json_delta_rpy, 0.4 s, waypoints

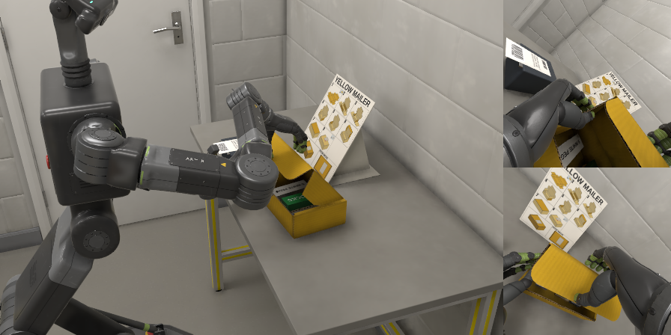R 509 12 1000, 8 1 -100, 99 12 8, 66, tips 15 7 125, 21 87 125, 4 88 126, -13 88 122, -27 89 109. L 506 122 937, 98 -19 5, -19 -98 -5, 0, tips 15 -38 124, 21 -52 126, 4 -51 124, -11 -50 120, -27 -49 110. Base. Camera 24 -1335 1802, 24 82 -51, 96 -29 -3

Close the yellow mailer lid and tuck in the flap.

{"right": {"position": {"x": 4.4, "y": 0.7, "z": -18.0}, "rotation": {"roll": 0.0, "pitch": -0.2, "yaw": -0.5}, "grip": 0.70, "thumb": {"thumb_x": 0.4, "thumb_y": -1.3, "thumb_z": 0.0}, "index": {"index_x": -0.1, "index_y": -0.3, "index_z": 0.0}, "middle": {"middle_x": 0.0, "middle_y": 0.3, "middle_z": -0.4}, "ring": {"ring_x": 0.0, "ring_y": 0.2, "ring_z": 0.0}, "little": {"little_x": 0.3, "little_y": -0.5, "little_z": -0.5}}, "left": {"position": {"x": 0.7, "y": 0.4, "z": 0.7}, "rotation": {"roll": -0.2, "pitch": -0.1, "yaw": -0.2}, "thumb": {"thumb_x": 0.8, "thumb_y": -18.0, "thumb_z": -7.0}, "index": {"index_x": -0.3, "index_y": 7.4, "index_z": -3.3}, "middle": {"middle_x": 0.4, "middle_y": 3.7, "middle_z": -2.2}, "ring": {"ring_x": 0.3, "ring_y": 2.5, "ring_z": -1.0}, "little": {"little_x": 0.0, "little_y": -0.5, "little_z": 0.0}}, "base": {"forward": 0.0, "left": 0.2, "turn_left": 0.0}}
